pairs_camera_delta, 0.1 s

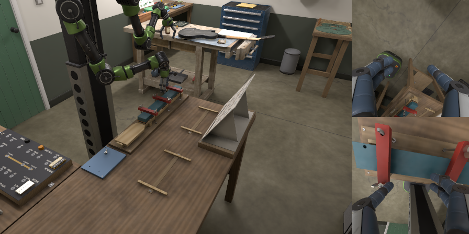R -72 -198 1691, -2 82 57, -24 55 -80, 76, tips 0 -45 145, 12 49 147, -12 48 147. L -67 -660 2066, -2 82 57, 100 1 3, 71, tips 0 45 145, 12 -43 146, -12 -44 146. Base. Camera 1787, 2 -82 -57

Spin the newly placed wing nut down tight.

R: position x=-7 y=-1 z=+3 rotation rx=+0.0 ry=-0.2 rz=-0.1 grip=+2 thumb thumb_x=+0 thumb_y=-3 thumb_z=+0 index index_x=+0 index_y=+0 index_z=+0 middle middle_x=+0 middle_y=+0 middle_z=+0 | L: position x=+0 y=+0 z=+0 thumb thumb_x=+0 thumb_y=+1 thumb_z=-1 index index_x=+0 index_y=+0 index_z=+0 middle middle_x=+0 middle_y=+0 middle_z=+0 | base forward=+0 left=+0 turn_left=+0.0
